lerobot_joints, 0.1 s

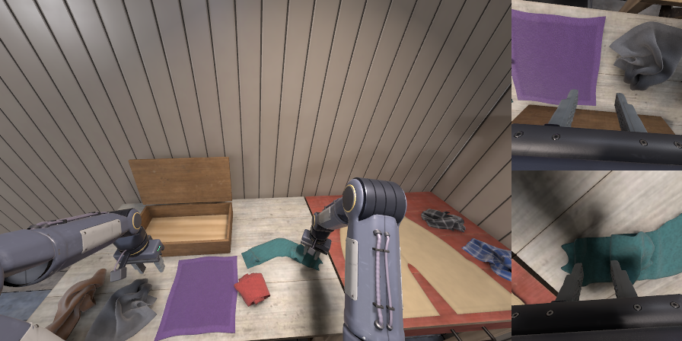R joints -3 46 -24 101 -1 31 21, 469 -287 51, 2 3 -100, 55 84 4, 38. L joints -34 13 -51 115 -11 52 -9, 368 309 222, 0 -1 -100, 0 100 -1, 51. Torso joints 563. Base. Camera 61 -7 796, 83 -6 -56, -8 -100 0
{"right_j1.pos": -3.3, "right_j2.pos": 45.7, "right_j3.pos": -23.7, "right_j4.pos": 100.6, "right_j5.pos": -1.5, "right_j6.pos": 30.9, "right_j7.pos": 21.2, "right_grip.pos": 34, "left_j1.pos": -34.2, "left_j2.pos": 12.9, "left_j3.pos": -50.9, "left_j4.pos": 115.1, "left_j5.pos": -11.4, "left_j6.pos": 51.5, "left_j7.pos": -9.0, "left_grip.pos": 46, "t1.pos": 563.2, "forward.pos": 0.0, "left.pos": 0.0, "turn_left.pos": 0.0}

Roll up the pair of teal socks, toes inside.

{"right_j1.pos": -2.7, "right_j2.pos": 47.4, "right_j3.pos": -24.7, "right_j4.pos": 101.2, "right_j5.pos": -2.1, "right_j6.pos": 28.9, "right_j7.pos": 21.1, "right_grip.pos": 34, "left_j1.pos": -34.2, "left_j2.pos": 12.9, "left_j3.pos": -50.9, "left_j4.pos": 115.1, "left_j5.pos": -11.3, "left_j6.pos": 51.5, "left_j7.pos": -9.0, "left_grip.pos": 46, "t1.pos": 563.2, "forward.pos": 0.0, "left.pos": -0.1, "turn_left.pos": 0.0}
